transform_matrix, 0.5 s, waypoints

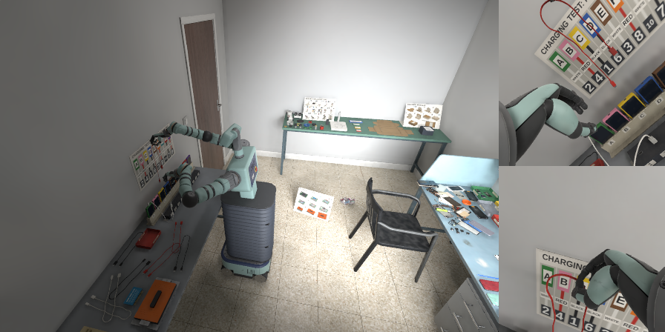R 644 114 1307, 24 60 -77, 97 -9 23, 0, tips 15 32 90, 16 43 91, 6 37 54. L 497 240 1105, 34 -1 -94, -94 0 -34, 28, tips 13 -19 105, 18 -60 105, 4 -60 105. Base. Camera -360 1462 2147, 18 -81 -55, -98 -22 -1
right matrix: -0.069 0.968 0.240 0.644 0.797 -0.091 0.597 0.114 0.600 0.232 -0.765 1.307; gripper: 0.000; thumb: 0.015 0.032 0.090; index: 0.016 0.043 0.091; middle: 0.006 0.037 0.054
left matrix: -0.002 -0.941 0.340 0.497 -1.000 -0.001 -0.008 0.240 0.007 -0.340 -0.941 1.105; gripper: 0.028; thumb: 0.013 -0.019 0.105; index: 0.018 -0.060 0.105; middle: 0.004 -0.060 0.105
base: 0.000 0.000 0.000

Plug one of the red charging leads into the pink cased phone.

right matrix: -0.070 0.968 0.241 0.644 0.797 -0.091 0.598 0.114 0.600 0.233 -0.765 1.307; thumb: 0.015 0.035 0.089; index: 0.017 0.040 0.089
left matrix: -0.002 -0.941 0.340 0.496 -1.000 -0.001 -0.007 0.240 0.007 -0.340 -0.941 1.106
